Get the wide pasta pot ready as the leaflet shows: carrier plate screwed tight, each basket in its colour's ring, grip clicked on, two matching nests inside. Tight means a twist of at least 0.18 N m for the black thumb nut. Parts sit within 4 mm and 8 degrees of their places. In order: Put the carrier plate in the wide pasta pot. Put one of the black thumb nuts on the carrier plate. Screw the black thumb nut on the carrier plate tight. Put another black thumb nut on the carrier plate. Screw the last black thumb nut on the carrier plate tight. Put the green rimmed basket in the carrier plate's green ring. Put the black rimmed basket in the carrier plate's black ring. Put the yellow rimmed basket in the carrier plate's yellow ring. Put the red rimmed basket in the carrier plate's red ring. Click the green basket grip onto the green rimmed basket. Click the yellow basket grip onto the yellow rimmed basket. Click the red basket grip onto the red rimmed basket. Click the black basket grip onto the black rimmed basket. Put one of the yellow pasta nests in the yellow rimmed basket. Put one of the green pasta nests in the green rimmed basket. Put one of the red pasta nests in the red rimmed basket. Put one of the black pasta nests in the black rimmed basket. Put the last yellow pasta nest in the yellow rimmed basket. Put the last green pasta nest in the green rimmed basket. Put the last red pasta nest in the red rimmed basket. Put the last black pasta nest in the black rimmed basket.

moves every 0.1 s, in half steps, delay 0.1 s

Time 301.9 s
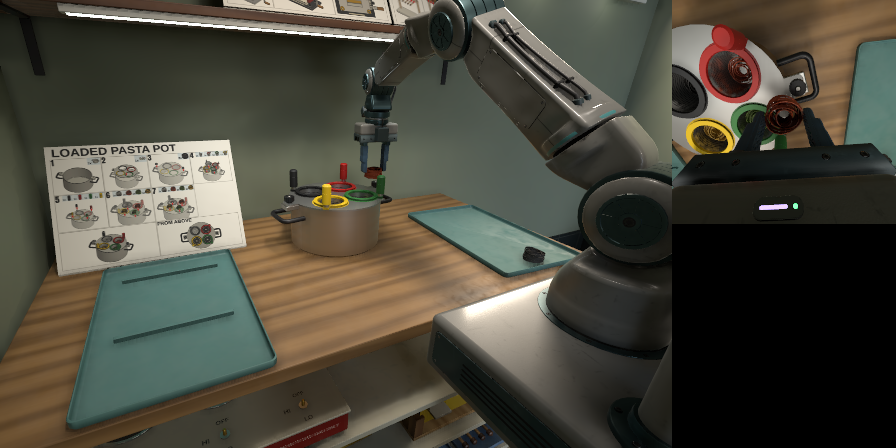C521 R523560496500600500593500538049e551481415

R400512519501490502500
R423526515501494502500
R452532510501496502500
R478530506
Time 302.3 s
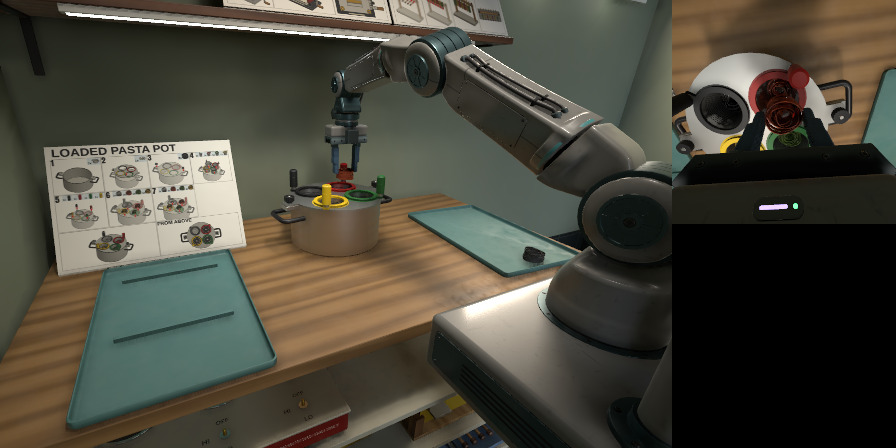C521 R506564499500600500590500543049e545494421

R495520503
hold
R502502499
hold
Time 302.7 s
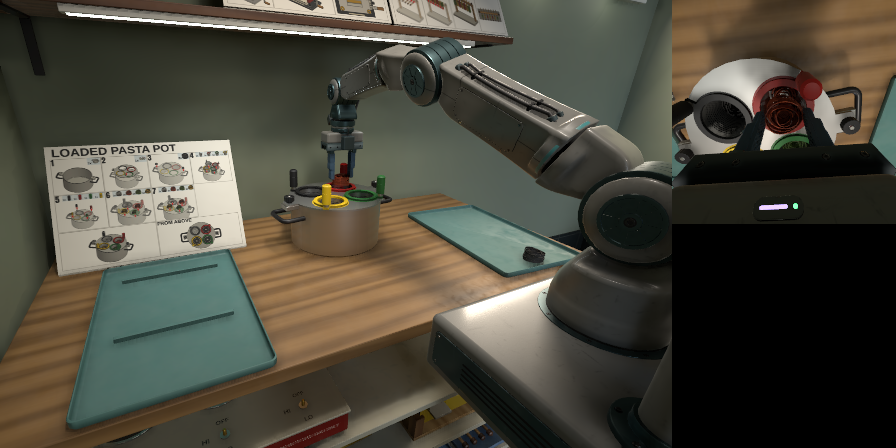C521 R505567499499600500590500543049e545496421

hold
R498502501
R498508501
R498514501
R500518500
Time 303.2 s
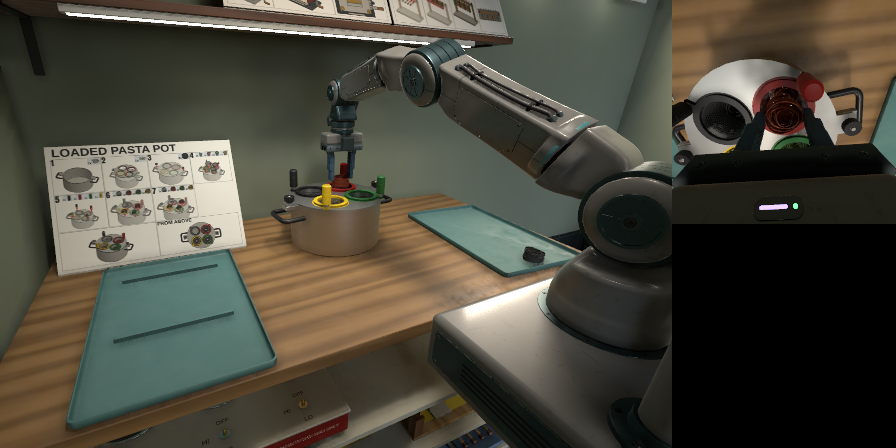C521 R505568499499600501590500543049e544496421

R500518500
R500516500
R500512500
R500508500
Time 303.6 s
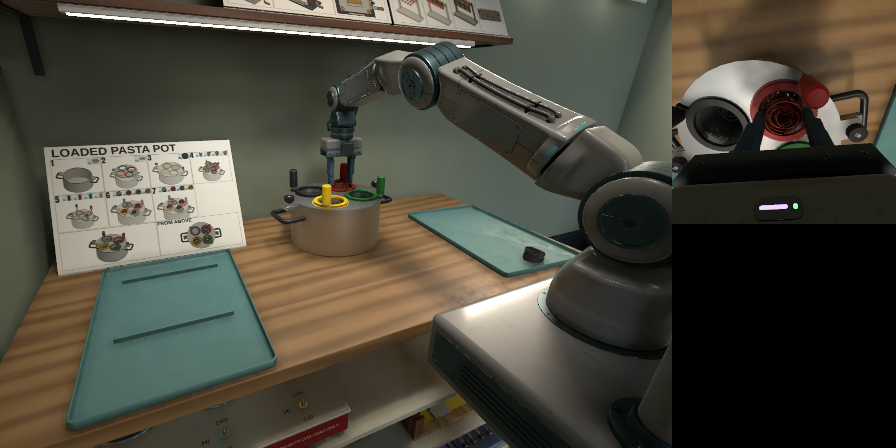C521 R505572499499600501590500543049e544498422

hold
hold
hold
R500500500500500500514
R500500500500500500511
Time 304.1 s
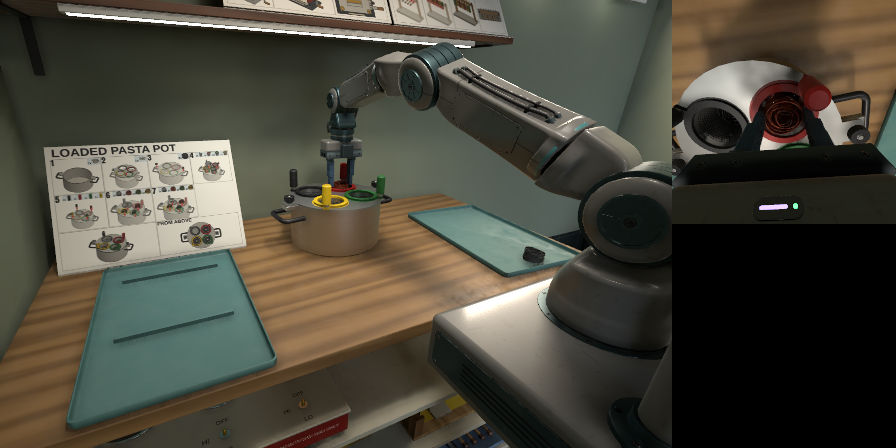C521 R505572499499600501590500543061e544498422

hold
hold
R500496500
R500492500
